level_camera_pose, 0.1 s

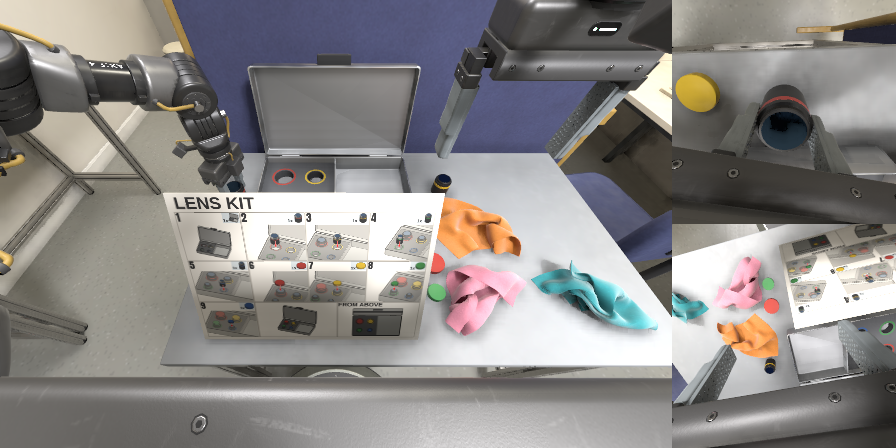R 174 166 223, 0 100 0, -100 0 0, 110. L -272 504 472, 0 100 0, 26 0 97, 51. Base. Head 0 54. Camera 546, 0 81 58, 100 0 0
R543542306500600500400500500110 L432626368500600500526500597051 B500500500 E500500

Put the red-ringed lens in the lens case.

L432621368500600500524500597041
